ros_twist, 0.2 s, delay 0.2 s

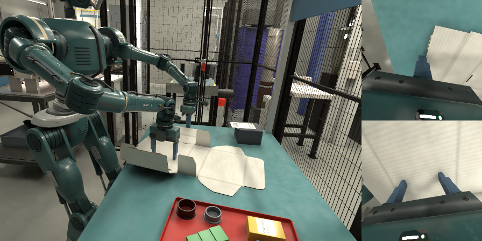R 458 -27 15, 0 0 -100, 100 -1 0, 81. L 457 301 26, 0 2 -100, 0 -100 -2, 0. Base. Camera 760 -748 442, -30 89 -34, 94 33 5

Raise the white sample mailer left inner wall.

right_twist: {linear: {x: 0.000, y: 0.000, z: 0.000}, angular: {x: 0.00, y: 0.00, z: 0.00}}
right_gripper: {position: 0.082}
left_twist: {linear: {x: -0.003, y: -0.058, z: 0.070}, angular: {x: 0.00, y: 0.00, z: 0.00}}
left_gripper: {position: 0.001}
cmd_vel: {linear: {x: 0.000, y: 0.000}, angular: {z: 0.00}}
